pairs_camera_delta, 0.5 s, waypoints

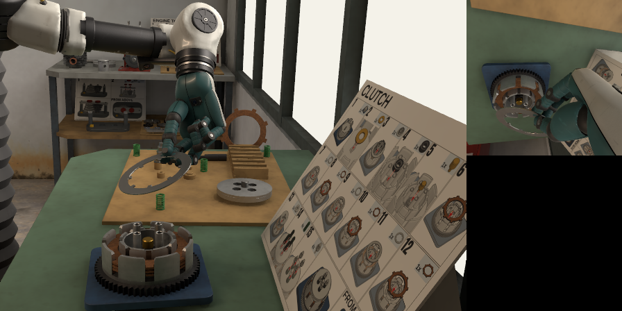R -92 -3 795, -29 58 -76, 36 80 48, 0, tips 15 40 124, 24 51 126, 6 52 126, -10 42 56, -22 42 51. Base. Camera 1175, 4 -96 -28

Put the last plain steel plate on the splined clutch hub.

position x=-13 y=+37 z=-31 rotation rx=+0.0 ry=-18.9 rz=+10.9 grip=+1 thumb thumb_x=+3 thumb_y=+19 thumb_z=-8 index index_x=-4 index_y=-10 index_z=-4 middle middle_x=-1 middle_y=-8 middle_z=-4 ring ring_x=+0 ring_y=-1 ring_z=+1 little little_x=+1 little_y=-1 little_z=+0 | base forward=+0 left=+0 turn_left=+0.0
